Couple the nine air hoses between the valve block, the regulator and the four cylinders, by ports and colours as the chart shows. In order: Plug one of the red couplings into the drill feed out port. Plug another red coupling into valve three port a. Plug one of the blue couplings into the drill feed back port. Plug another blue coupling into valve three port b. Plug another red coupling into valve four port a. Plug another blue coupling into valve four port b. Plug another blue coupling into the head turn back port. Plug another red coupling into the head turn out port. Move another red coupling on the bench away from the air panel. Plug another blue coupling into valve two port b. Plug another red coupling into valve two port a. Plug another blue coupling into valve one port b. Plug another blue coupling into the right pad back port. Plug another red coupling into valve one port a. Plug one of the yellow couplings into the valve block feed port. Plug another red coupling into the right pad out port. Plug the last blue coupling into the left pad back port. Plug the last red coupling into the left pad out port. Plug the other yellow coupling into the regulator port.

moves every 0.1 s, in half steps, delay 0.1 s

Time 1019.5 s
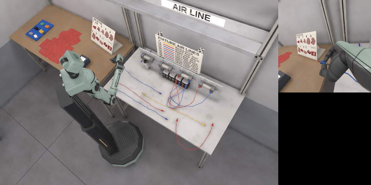C559 R359930611432560541552501585001t523540628i525567631m508554576r486552568e359919481

R492496503
R492496503
R493494505500500502500
R491494506
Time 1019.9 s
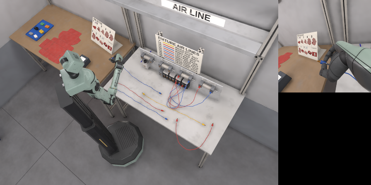C559 R358929612431560542552500585001t523540628i525567631m508554576r486552568e358919482

R491494506
R491494506
R491494506
R493494505
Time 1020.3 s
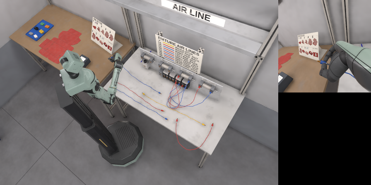C559 R356928614431559542552501585001t523540628i525567631m508554576r486552568e358919483

R493494505
R493496505
R491496506
R490494504
